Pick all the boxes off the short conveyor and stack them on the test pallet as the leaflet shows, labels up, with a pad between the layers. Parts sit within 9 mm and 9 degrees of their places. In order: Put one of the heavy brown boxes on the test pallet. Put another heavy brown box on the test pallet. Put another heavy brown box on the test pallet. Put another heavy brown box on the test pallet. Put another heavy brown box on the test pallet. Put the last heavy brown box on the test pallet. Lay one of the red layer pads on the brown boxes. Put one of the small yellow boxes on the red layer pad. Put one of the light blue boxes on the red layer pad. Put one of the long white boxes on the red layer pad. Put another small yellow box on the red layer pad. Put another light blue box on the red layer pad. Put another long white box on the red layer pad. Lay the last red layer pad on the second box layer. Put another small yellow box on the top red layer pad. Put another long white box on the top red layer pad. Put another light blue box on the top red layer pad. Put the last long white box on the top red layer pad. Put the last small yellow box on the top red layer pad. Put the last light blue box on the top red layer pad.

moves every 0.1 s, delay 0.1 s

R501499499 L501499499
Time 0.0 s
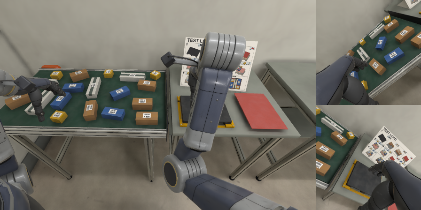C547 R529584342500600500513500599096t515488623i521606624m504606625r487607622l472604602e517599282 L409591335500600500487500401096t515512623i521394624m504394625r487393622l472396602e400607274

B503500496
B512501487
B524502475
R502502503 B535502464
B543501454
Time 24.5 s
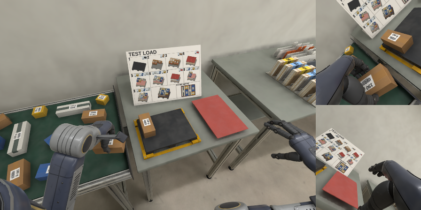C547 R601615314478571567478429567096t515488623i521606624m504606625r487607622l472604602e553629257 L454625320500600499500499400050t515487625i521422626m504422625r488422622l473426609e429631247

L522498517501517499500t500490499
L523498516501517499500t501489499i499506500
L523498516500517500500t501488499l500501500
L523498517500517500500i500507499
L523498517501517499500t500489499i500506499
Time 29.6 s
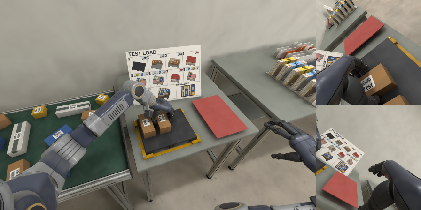C547 R600615314478571567478429567096t515488623i521606624m504606625r487607622l472604602e552629256 L505640357499600500404499471058t515490625i521417626m504417625r487417622l473415609e427606298

hold
L500498499499500504500
L500497499497500508500
L501497499497500511500
L502497500497500512500
L503496500496500513500
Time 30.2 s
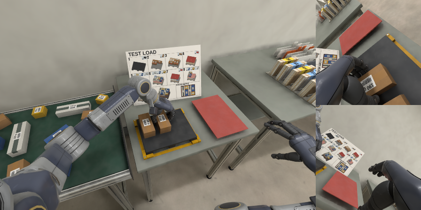C547 R600615314478571567478429567096t515488623i521606624m504606625r487607622l472604602e553629256 L505639356487599496405486471057t515489625i521417626m504417625r487417622l473415609e430602302

L502496500496500513500
L501497500497500511500
L500497499497500509500
L497498498
L493499496500500502500
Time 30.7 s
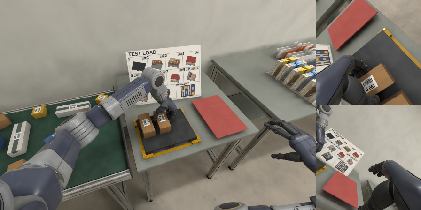C547 R600615314478571567478429567096t515488623i521606624m504606625r487607622l472604602e552629256 L505638356467594490410465473058t515489625i521417626m504417625r487417622l473415609e438593310

L491500496
L491500497
L493499497
L494499497
hold
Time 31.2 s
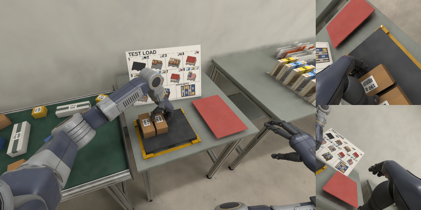C547 R600615314478571567478429567096t515488623i521606624m504606625r487607622l472604602e552629256 L501638355466594490411465473058t515489625i521417626m504417625r487417622l473415609e435594309

hold
hold
L498499499
L497499499500499500500
L497500499500498500500
L497500499500498500500
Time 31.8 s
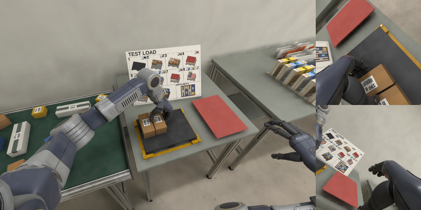C547 R600615314478571567478429567096t515488623i521606624m504606625r487607622l472604602e552629256 L500638355466594490411465472058t515489625i521417626m504417625r487417622l473415609e434595309

hold
hold
hold
L499495499t500509500i500492500m500491500r500491500l500492499
L499489498i500491500m500488500l500491498e498493503
L498481498500499499500m500491500
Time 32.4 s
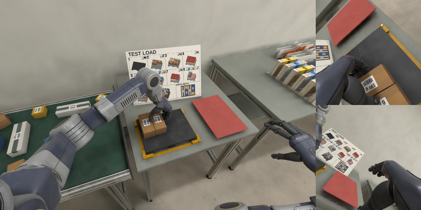C547 R600615314478571567478429567096t515488623i521606624m504606625r487607622l472604602e552629256 L500636355466594489411465471066t515494625i521413626m504412625r487412622l473409609e434595308

L494477499500498499500m500498500
L482480501501493499500r500499500
L468486503501487498500l499497499
L459494505501484497500
L456499506501483498500e472508485
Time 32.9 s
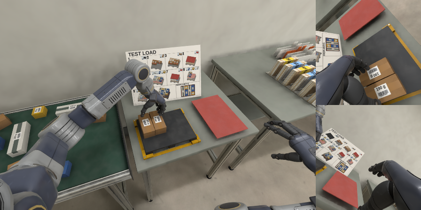C547 R600616314478571567478429567096t515488623i521606624m504606625r487607622l472604602e552629256 L488627356472595485416468455076t515499625i521408626m504407625r487407622l473407608e424594306

L455501506501483498500
L455501506501483498500
L456501506502483498500
L456500505502483498500e479506481
L456500505502483498500
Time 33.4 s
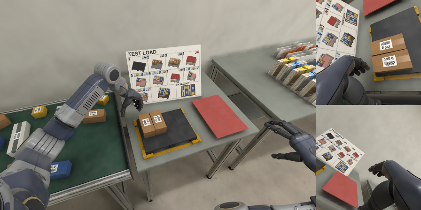C547 R601615314478571567478429567096t515488623i521606624m504606625r487607622l472604602e553629257 L464628360482596480434473430076t515499625i521408626m504407625r487407622l473407608e411599295

L456501505502483499500
L456502505502483499500
L456502504502483499500
L456502504503483499500e487504483
L456502505503482499500
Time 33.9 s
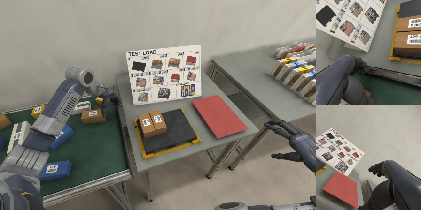C547 R601615314478571567478429567096t515488623i521606624m504606625r487607622l472604602e553629256 L443629363490597480457477413076t515499625i521408626m504407625r487407622l473407608e405602287

L455501505503483499500
L454501505503483500500
L455501505503483500500
L456501505503483500500e492498491
L456501505503483500500
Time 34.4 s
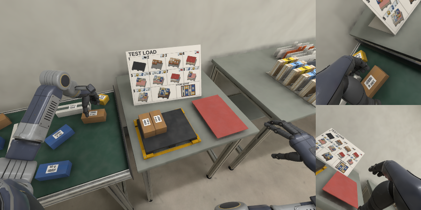C547 R601615314478571567478429567096t515488623i521606624m504606625r487607622l472604602e553629257 L416630367499599483490483402076t515499625i521408626m504407625r487407622l473407608e399604278

L456500505503482500500
L455499504503482500500
L455499504503483501500
L456500504503483501500e494494498
L457501504503483501500
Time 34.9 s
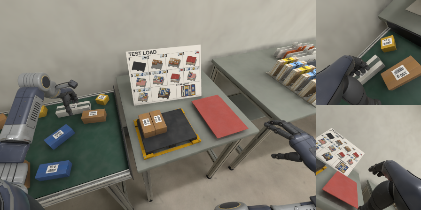C547 R601615314478571567478429567096t515488623i521606624m504606625r487607622l472604602e553629257 L392631370504599489523488403076t515499625i521408626m504407625r487407622l473407608e396602276

L457502504503483502500
L459501505503483502500
L459500505503482502500
L459500505503482502500
L458500503503483502500e495487508
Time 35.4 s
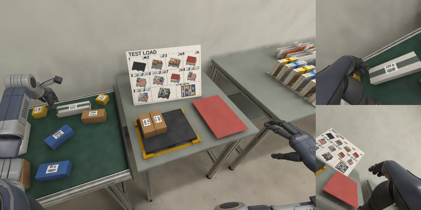C547 R601615314478571567478429567096t515488623i521606624m504606625r487607622l472604602e553629256 L368632373504600495554494416076t515499625i521408626m504407625r487407622l473407608e395598279

L459501502502484502500
L462501502502485502500
L467501503502486502500
L474500502502489502500
L480499501501492502500
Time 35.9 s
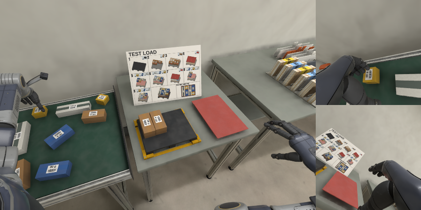C547 R601615314478571567478429567096t515488623i521606624m504606625r487607622l472604602e553629256 L350633375502600499573497432076t515499625i521408626m504407625r487407622l473407608e394592283

L487498500501494502500
L494498500501496501500
L498499499
hold
hold
hold
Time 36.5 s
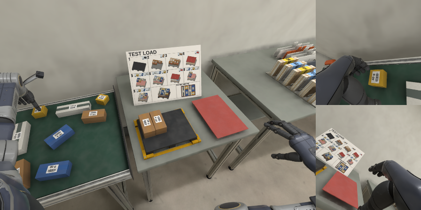C547 R601615314478571567478429567096t515488623i521606624m504606625r487607622l472604602e553629256 L344633376501600500578499438076t515499625i521408626m504407625r487407622l473407608e394589286

hold
hold
L502499499
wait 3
B499503500
B494512500
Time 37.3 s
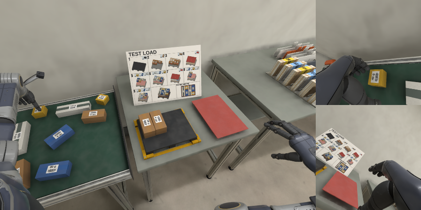C547 R600616314478571567478429567096t515488623i521606624m504606625r487607622l472604602e552629256 L344633376501600500578499438076t515499625i521408626m504407625r487407622l473407608e394589286

B488524500
B483536500
B479545501
L496501498 B475551501
B473554500
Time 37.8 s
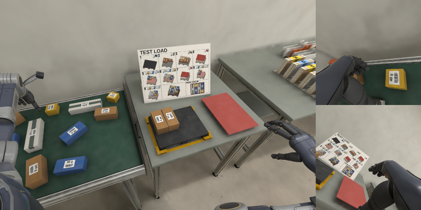C547 R600615313478571567478429567096t515488623i521606624m504606625r487607622l472604602e553629256 L344633375501600500578499438076t515499625i521408626m504407625r487407622l473407608e394589285

B474554500
B476551500
B479544500
B483534500
B489523501
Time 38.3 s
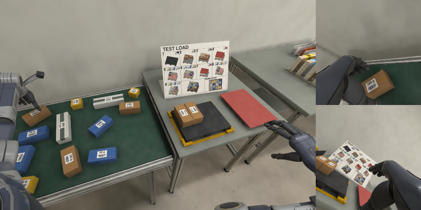C547 R601615314479571567478429567096t515488623i521606624m504606625r487607622l472604602e555629257 L345633376501600500578499438076t515499625i521408626m504407625r487407622l473407608e396589286

B495511500
hold
hold
hold
hold
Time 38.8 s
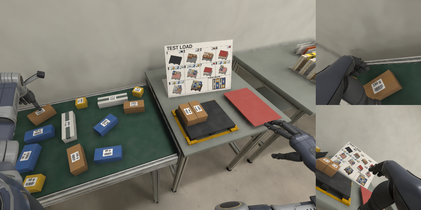C547 R601616314478571567478429567096t515488623i521606624m504606625r487607622l472604602e552629256 L345633376501600500578500438076t515499625i521408626m504407625r487407622l473407608e393589286

hold
hold
hold
hold
L502502499
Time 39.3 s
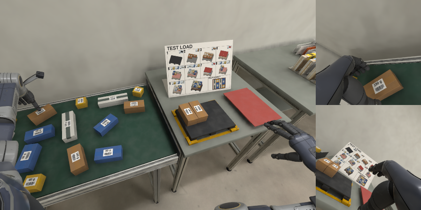C547 R601615314478571567478429567096t515488623i521606624m504606625r487607622l472604602e553629256 L345633376501600500578499438076t515499625i521408626m504407625r487407622l473407608e394589286

L501507500
L502514501
L503519502500500501500
L503521501
L502520500
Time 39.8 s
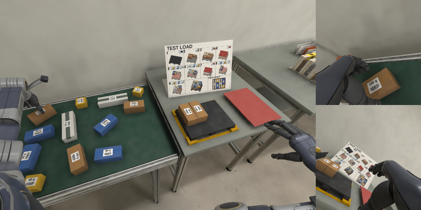C547 R601615314478571567478429567096t515488623i521606624m504606625r487607622l472604602e553629256 L345641377500600500578500438076t515499625i521408626m504407625r487407622l473407608e396591287

L501517499
L501513499
L501508499
L501504499
hold
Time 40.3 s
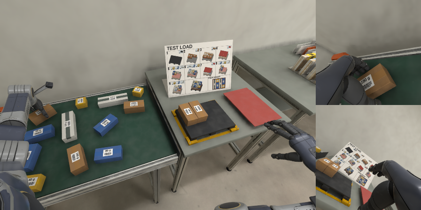C547 R601615314478571567478429567096t515488623i521606624m504606625r487607622l472604602e553629256 L345648377500600500578500438076t515499625i521408626m504407625r487407622l473407608e398593288

hold
L501499499
hold
Lt500496500i500503500m500504500r500504500l500504501
Lt500489500i500511500m500512500r500512500l500512502
Lt500489500m500512500l500512501
Lt500489500i500510500m500511500r500510500
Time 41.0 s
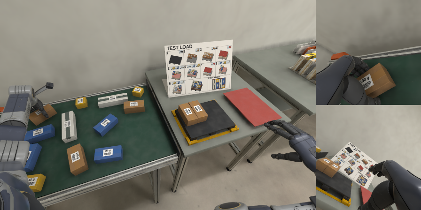C547 R601615314478571567478429567096t515488623i521606624m504606625r487607622l472604602e553629256 L345648377500600500578500438062t515492625i521415626m504415625r487415622l473416610e398593288

Lt500498500i500500499m500501500r500504500l499501499
Lt500494499i500501499m500500499
Lt501486498i500505499m500502499r500502500
Lt501483498i500507500m500504499r500503499
Li500507500
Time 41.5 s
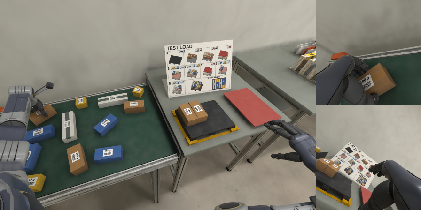C547 R601615314478571567478429567096t515488623i521606624m504606625r487607622l472604602e553629256 L345648377500600500578500438050t516484624i521419625m504419625r487420622l472419609e398593288

Lt500481497i500512499m500509499l500505500
hold
Ll500505500
Lt500482497i500510499m500507499l500501500
L501498498t500485498i500508499m500506499
L501494499t499486498
L501488499t499487498i500507499
L502478499t499488498m501505499
L503470498r500502500
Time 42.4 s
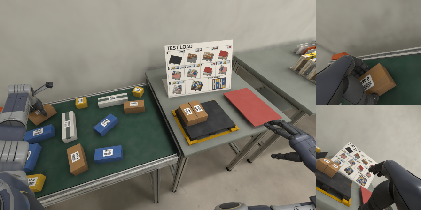C547 R601615314478571567478429567096t515488623i521606624m504606625r487607622l472604602e553629256 L346647377500600500578500438049t516485625i521421625m504421625r487421621l472423609e398593287

L507462499500501500500t499488499i500505500l500501500
L513458499500502500500
L528467499500503500500t499486498i500506499e495501493
L543480498500504500500
L552491498500505500500
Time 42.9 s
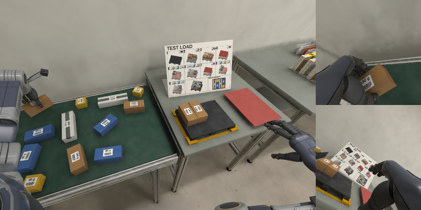C547 R601615314478571567478429567096t515488623i521606624m504606625r487607622l472604602e553629257 L354628377500600500576500435049t515485625i521421625m504421625r487421621l472423609e395593283

L554496498500505500500t499488498i500505500l500502500
L554499497499505500500e509514496
L553499496499506499500
L553498496500506499500t499486498i500506499
L553498496500505500500e510510501
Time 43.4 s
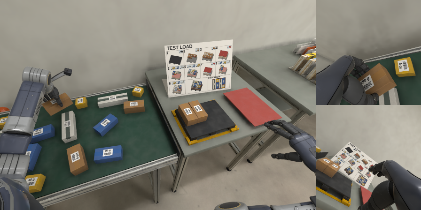C547 R601615314478571567478429567096t515488623i521606624m504606625r487607622l472604602e553629256 L383627375500600500570500428050t515486624i521421625m504421625r487421621l472424609e400602281

L552498496499505500500
L551499495499505500500
L551499496500506499500e511506506
L552498497500506499500
L552498497500505500500
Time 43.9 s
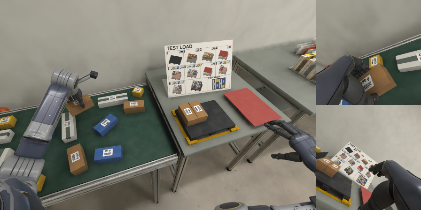C547 R601615314478571567478429567096t515488623i521606624m504606625r487607622l472604602e553629256 L408627374500600500563500422049t515485624i521421625m504421625r487421621l472424609e404605282

L553499497500505500500e514501513
L552498497500505500500
L551497497500505500500
L552498497499505500500e517498516
L552498497499506500500
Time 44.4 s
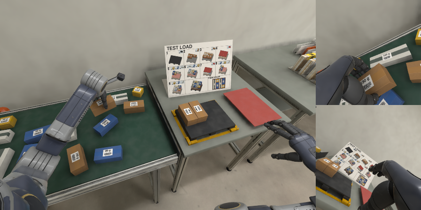C547 R601615314478571567478429567096t515488623i521606624m504606625r487607622l472604602e553629256 L436626372499600500555501417049t515485624i521421625m504421625r487421621l472424609e412607289

L552498497500506499500
L551498497500505499500e521495517
L551498497500505500500
L552497496500505500500t501486498i499506500r501502500
L552497496500505500500e526492518
